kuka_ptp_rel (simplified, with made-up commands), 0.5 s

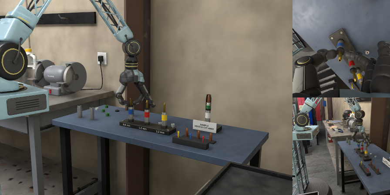R joints -16 34 -26 117 26 35 -8, 632 -52 105, -1 1 -100, 94 -35 -1, 18, tips 0 -24 158, 30 108 170, 0 18 160, -30 103 173. Torso joints 558. Camera -339 -1160 449, 68 70 -20, 72 -69 0

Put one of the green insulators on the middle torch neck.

GRIP(34.1)
SET_thumb({thumb_x 0.0, thumb_y -5.9, thumb_z -0.9})
SET_index({index_x 0.0, index_y 16.1, index_z -12.1})
SET_middle({middle_x 0.0, middle_y 8.7, middle_z 0.1})
SET_ring({ring_x 0.0, ring_y 14.9, ring_z -11.0})
